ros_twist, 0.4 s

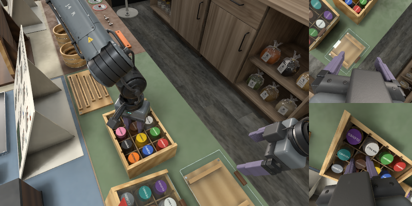R 388 -106 861, 0 0 -100, 1 100 0, 33. L 430 228 969, -11 -41 -91, -97 25 0, 94. Base. Camera 711 61 1415, -61 -19 -77, -31 95 1

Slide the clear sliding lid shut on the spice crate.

right_twist: {linear: {x: -0.001, y: -0.001, z: 0.005}, angular: {x: 0.00, y: 0.00, z: 0.00}}
right_gripper: {position: 0.048}
left_twist: {linear: {x: 0.000, y: 0.000, z: 0.000}, angular: {x: 0.00, y: 0.00, z: 0.00}}
left_gripper: {position: 0.094}
cmd_vel: {linear: {x: 0.000, y: 0.000}, angular: {z: 0.000}}
